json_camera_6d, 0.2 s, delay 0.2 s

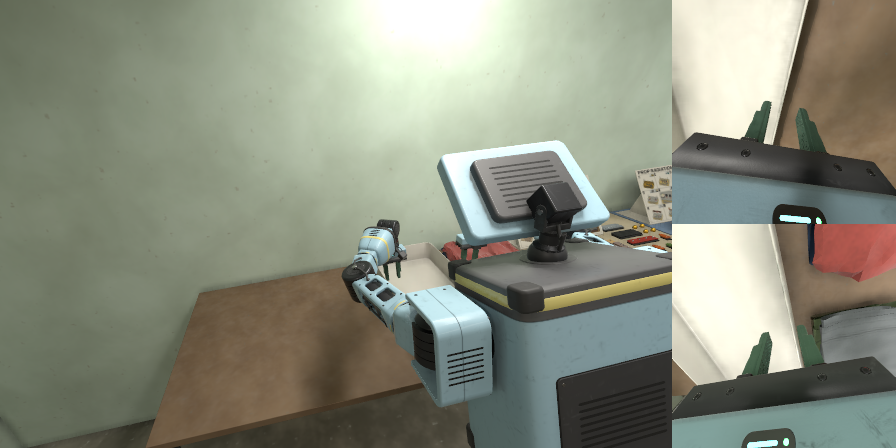R 544 154 1329, 3 92 39, 98 -10 16, 36. L 226 205 1286, 16 90 41, -97 22 -11, 36. Base. Camera 906, -9 -91 -40
{"right": {"position": [0.544, 0.154, 1.329], "rotation": [-0.187, -0.374, 0.908, 0.982, -0.102, 0.160], "gripper": 0.036}, "left": {"position": [0.226, 0.205, 1.286], "rotation": [0.184, 0.377, -0.908, -0.970, 0.216, -0.107], "gripper": 0.036}, "base": [0.000, 0.000, 0.000]}

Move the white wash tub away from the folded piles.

{"right": {"position": [0.555, 0.202, 1.350], "rotation": [-0.186, -0.373, 0.909, 0.982, -0.102, 0.159], "gripper": 0.036}, "left": {"position": [0.237, 0.253, 1.304], "rotation": [0.184, 0.378, -0.907, -0.972, 0.209, -0.110], "gripper": 0.036}, "base": [0.000, 0.000, 0.000]}
